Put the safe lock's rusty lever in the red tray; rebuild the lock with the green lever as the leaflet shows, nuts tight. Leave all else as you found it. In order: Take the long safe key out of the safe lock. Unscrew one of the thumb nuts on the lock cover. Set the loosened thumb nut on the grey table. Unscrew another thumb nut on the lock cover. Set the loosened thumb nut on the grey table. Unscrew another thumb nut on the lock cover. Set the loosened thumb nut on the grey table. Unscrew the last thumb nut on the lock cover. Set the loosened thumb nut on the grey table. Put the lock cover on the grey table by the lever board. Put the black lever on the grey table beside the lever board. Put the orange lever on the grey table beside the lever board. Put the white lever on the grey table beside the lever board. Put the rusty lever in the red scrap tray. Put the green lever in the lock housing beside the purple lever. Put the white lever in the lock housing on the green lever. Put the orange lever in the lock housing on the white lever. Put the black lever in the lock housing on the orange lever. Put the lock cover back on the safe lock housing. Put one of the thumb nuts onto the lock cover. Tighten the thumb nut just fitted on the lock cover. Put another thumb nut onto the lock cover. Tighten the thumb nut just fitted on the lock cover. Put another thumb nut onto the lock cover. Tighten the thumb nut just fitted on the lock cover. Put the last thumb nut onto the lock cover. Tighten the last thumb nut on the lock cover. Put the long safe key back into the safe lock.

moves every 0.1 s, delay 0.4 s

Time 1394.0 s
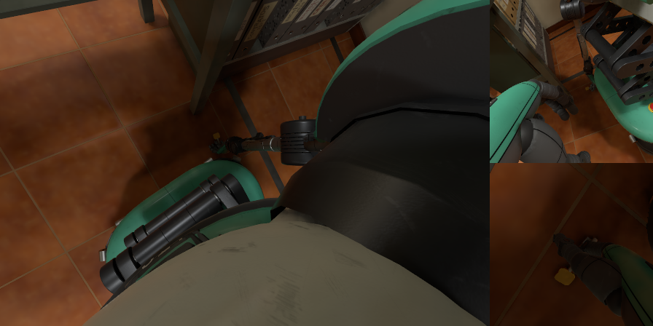C570 R548723297463562569518578440001t569588587i528604621m502602630r482604623l460589606e565591267 L430566218510598485418500442049t515485624i524421625m507421625r490460566l479461559e420499135 E460562

Rt504468520i497501502m502507498r501500500l500501500
Rt486435535i495501503m502506497r502501500l503504500
Rt457418531i496500502m502504496r504502499l507510499
Rt451434516i497500501m502504496r504502499l508510499
Rt459460501i498504499r503502499l509508498
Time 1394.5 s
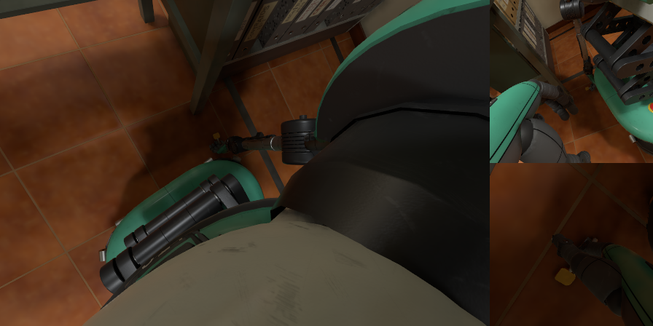C570 R548723297463562569518578440010t572578594i527605622m501602630r482604623l460589606e565591268 L430566218510598485418500442049t515485624i524421625m507421625r490460566l479461559e420499135 E460562

Rt480483497i498505499
Rt491493498i498507498m502503499l503504498
Ri499508497m502504499
Ri499509497
Ri499510496
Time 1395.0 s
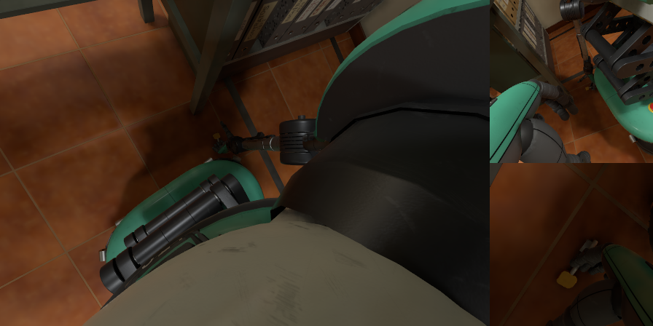C570 R550723297464563569520577440096t518490624i522601626m503604625r487607621l471602604e564591268 L430566218510598485418500442049t515485624i524421625m507421625r490460566l479461559e420499136 E460562

Ri499511496m503504500
Ri499512495m503505500
Ri499513495
R494498502i498514494m503505500
R494497502
R494496502i498515493m503505500
R495494501i498515493e513498493
R494492502i498515493m503504501e517496495
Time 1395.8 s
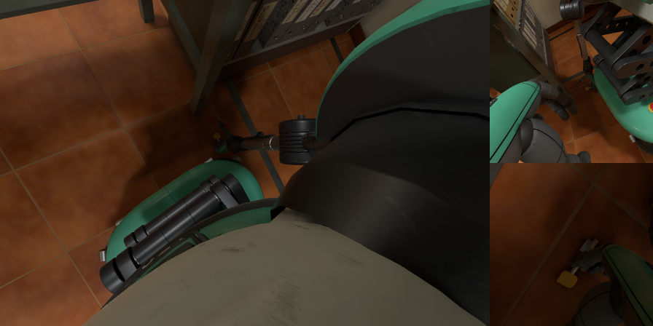C570 R550723298464563569520577440096t515487623i521601626m503605625r487607621l472604602e564591268 L430566218510598485418500442049t515485624i524421625m507421625r490460566l479461559e420499136 E460562

R494490502e519494502
R496490499i497508496m502499501e519493507
R500493497i498504498
Ri499498501m499497500
Ri501492504m498497500
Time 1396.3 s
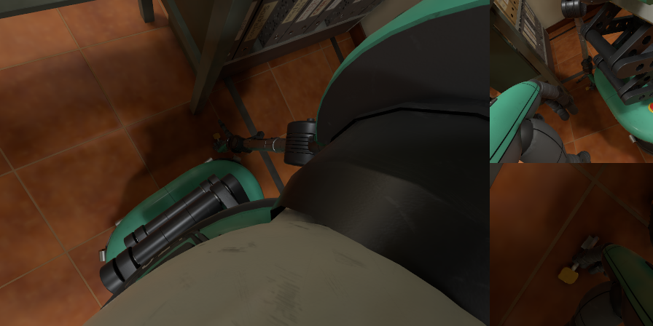C570 R548721298463561570519579441096t515487623i522611622m505611625r487607621l472604602e570590267 L430566218510598485418499442049t515485624i524421625m507421625r490460566l479461559e420498135 E460562

Ri501491504m498497500
hold
Ri501497501
hold
hold
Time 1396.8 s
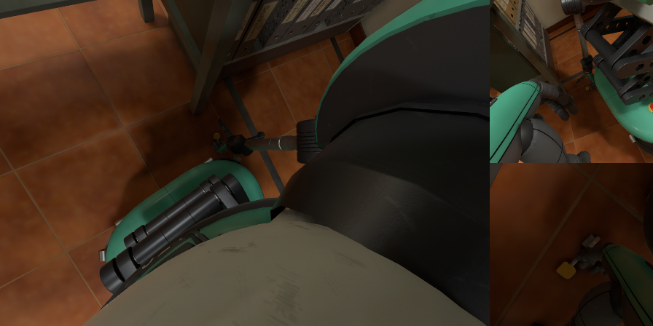C570 R548719297463560571518579442096t515487623i520610622m505608626r487607621l472604602e573589268 L430566218510598485418499442049t515485624i524421625m507421625r490460566l479461559e420499135 E460562

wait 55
R498495503
R498490505
R499487506
R498486505
R497485506
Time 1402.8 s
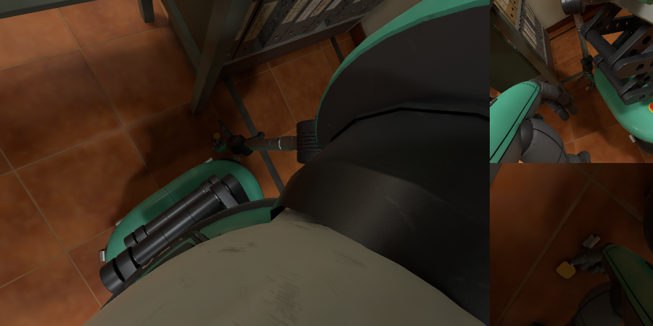C570 R548719297463560571518579442096t515487623i521606624m504607626r487607621l472604602e574588269 L430566218510598485418499442049t515485624i524421625m507421625r490460566l479461559e420499135 E460562

R498486505
R498491504
hold
hold
hold
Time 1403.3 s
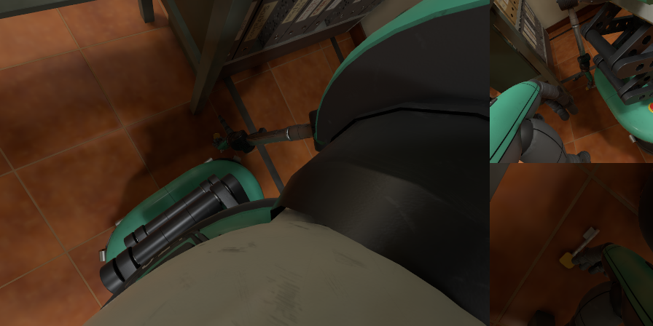C570 R547712300463560571518579442096t515487623i521606624m504607626r487607621l472604602e582583277 L430566218510598485418499442049t515485624i524421625m507421625r490460566l479461559e420499135 E460562

Ri500501500
Rt511508503i502508497m500503499
Rt539533500i506520489m500517496r498508497l499502499
Rt555566484i510532478m501532489r495523490l493508495
Rt541583466i510530475m501539479r492531482l487513489
Rt514567465i507519482m501531477r492529478l483516483
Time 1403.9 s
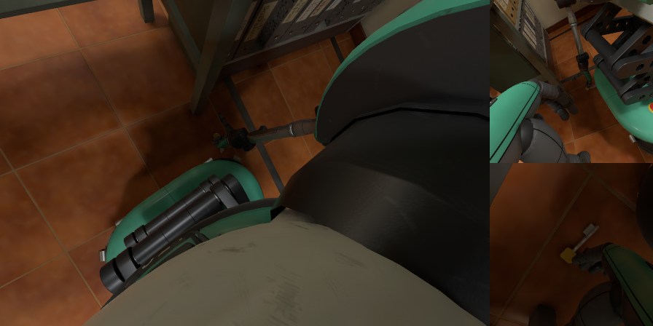C570 R546711301463560571518579442096t518489624i522608623m504607625r487607621l472604602e583582278 L430566218510598485418499442049t515485624i524421625m507421625r490460566l479461559e420499135 E460562

Ri504510488m501517484r495518482l487510488
Rm501507492l492506491
Rt496505498l496504494
Rt499503498r499503496
R499499500t499502499
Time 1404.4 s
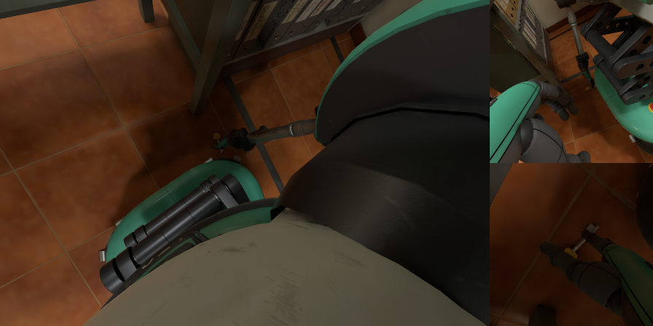C570 R546711301463560571518579442052t572582590i534644596m505655600r478645597l454620588e583582278 L430566218510598485418499442049t515485624i524421625m507421625r490460566l479461559e420499135 E460562

R494498501501499502500
R488497502501498505500
R484496503501497507500
R482495503502496509500
R483494504502495509500
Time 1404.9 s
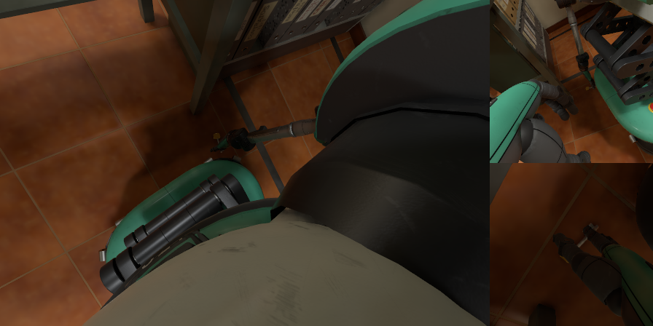C570 R545710301462560571517580442049t569588587i535646593m506657598r477648594l451624582e583582278 L430566218510598485418499442049t515485624i524421625m507421625r490460566l479461559e420499135 E460562

R488493504502495508500
R493493505502494506500
R501494503502494504500
R509495503502494502500
R516497501501495499500e506499483
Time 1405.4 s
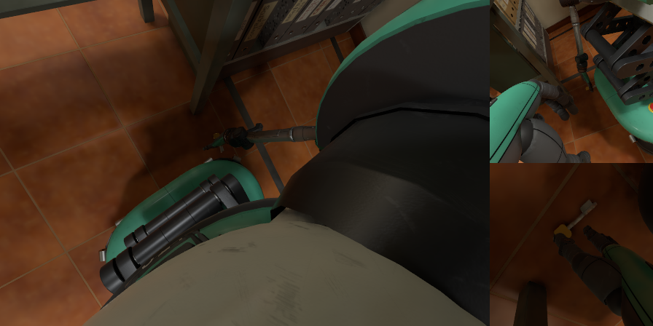C570 R536707303449551569510583445048t569588587i535646593m506657598r477648594l451624582e584583271 L430566218510598485418499442049t515485624i524421625m507421625r490460566l479461559e420499135 E460562

R519499501500496497500e506498487
R520500500500496496500e505498488
R519501499500497496500e504499490
R513500499e502499493
R506500499500499499500e500500496
